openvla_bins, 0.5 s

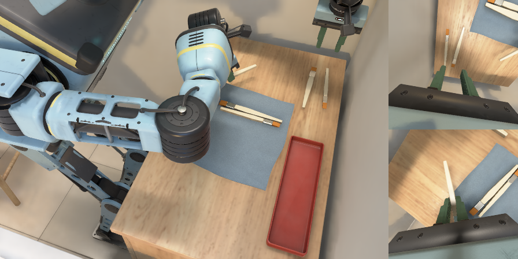R 96 -154 1017, 33 42 85, 49 69 -53, 14. L 348 -220 932, 6 50 87, -94 -28 22, 36. Base. Camera 771, -1 -61 -79

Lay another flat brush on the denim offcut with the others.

138 145 112 128 165 176 0 128 128 128 128 128 128 83 128 128 128
